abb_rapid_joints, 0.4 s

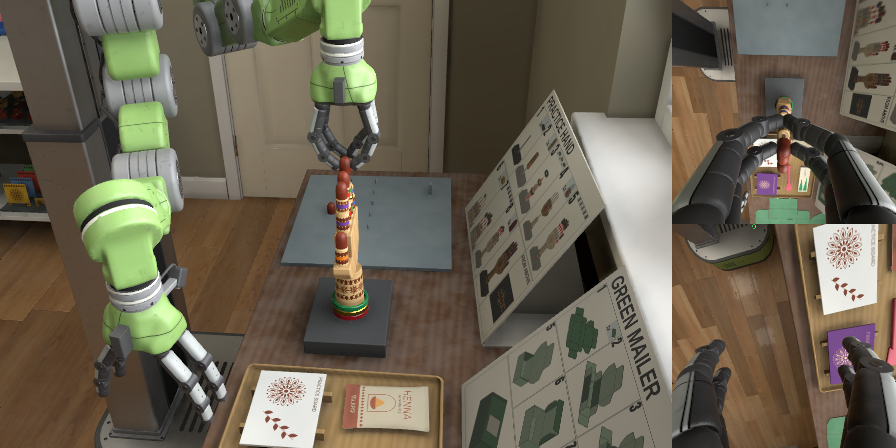R joints 72 -16 61 72 108 162 47, 200 -564 135, 0 1 -100, 98 -20 -1, 126, tips 18 -74 147, 18 74 147, -18 74 147, -18 -74 147. L joints -53 29 70 17 112 157 -15, 401 -228 298, 0 0 -100, 100 0 0, 0, tips 19 5 146, 18 -7 146, -18 -14 146, -18 14 146. Torso joints 670. Base. Camera 533 -1164 771, -14 84 -53, 99 13 -5
T_ROB_R: MoveAbsJ [71.9,-15.9,60.7,72.3,107.6,162.1,47.3], vmax, fine, tool0;
T_ROB_R: g_MoveTo 126.1;
T_ROB_R: Set_thumb [18.4,-73.8,146.7];
T_ROB_R: Set_index [18.4,73.7,146.7];
T_ROB_R: Set_middle [-18.4,73.7,146.7];
T_ROB_R: Set_ring [-18.4,-73.7,146.7];
T_ROB_L: MoveAbsJ [-52.9,28.6,70.2,17.1,112.4,156.7,-14.8], vmax, fine, tool0;
T_ROB_L: g_MoveTo 0.0;
T_ROB_L: Set_thumb [18.7,4.5,146.1];
T_ROB_L: Set_index [18.4,-7.0,146.0];
T_ROB_L: Set_middle [-18.4,-14.4,146.2];
T_ROB_L: Set_ring [-18.4,14.3,146.0];
Set_torso [669.7];
Set_base [0.0,0.0,0.0];

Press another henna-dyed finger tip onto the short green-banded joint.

T_ROB_R: Set_index [18.4,73.6,146.7];
T_ROB_R: Set_middle [-18.4,73.6,146.7];
T_ROB_L: MoveAbsJ [-53.0,27.8,68.7,19.1,113.3,155.7,-13.9], vmax, fine, tool0;
T_ROB_L: Set_thumb [18.7,-1.4,143.2];
T_ROB_L: Set_index [18.4,1.9,142.0];
T_ROB_L: Set_middle [-18.4,-5.5,142.3];
T_ROB_L: Set_ring [-18.4,4.8,142.6];
